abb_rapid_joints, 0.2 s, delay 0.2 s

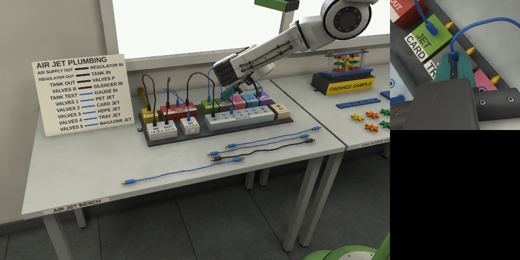R joints -35 55 103 100 -12 -100 -106, 804 -73 70, 54 44 -72, 61 -79 -3, 13. Torso joints 546. Base. Camera -57 862 755, 62 -54 -57, -65 -76 2
MoveAbsJ [-34.7,54.8,103.2,99.6,-11.6,-99.9,-105.9], vmax, fine, tool0;
g_MoveTo 13.1;
Set_torso [545.8];
Set_base [0.0,0.0,0.0];

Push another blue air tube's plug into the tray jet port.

MoveAbsJ [-34.7,54.5,103.1,99.4,-11.5,-99.8,-105.7], vmax, fine, tool0;
g_MoveTo 0.3;
